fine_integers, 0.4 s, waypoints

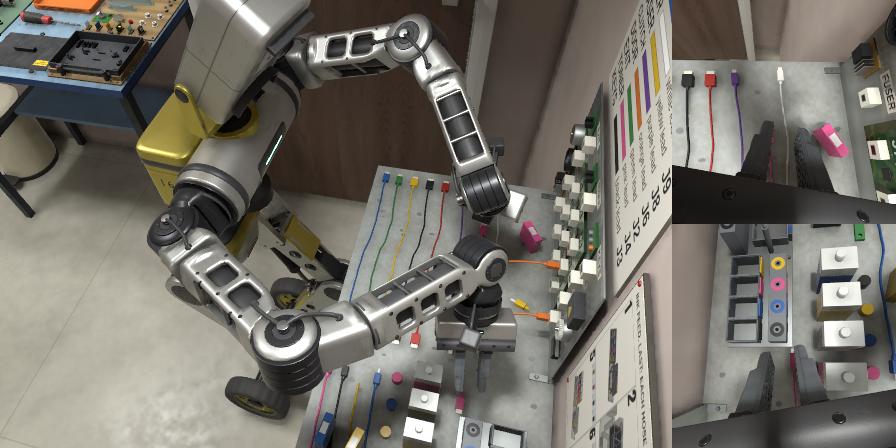R 529 -266 101, 13 -50 -85, -96 -27 1, 22. L 509 83 106, 11 56 -82, 98 -19 0, 23. Base. Camera 491 -594 939, -25 54 -81, 94 32 -8
52934,-26639,10073,21818,-16603,6080,2216,50926,8312,10626,-20670,-17057,-6537,2302,0,0,0

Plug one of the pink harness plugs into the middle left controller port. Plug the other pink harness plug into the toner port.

52455,-25830,5514,20040,-18416,5575,2216,50032,8317,5497,-18873,-18619,-5973,2302,2,1,0
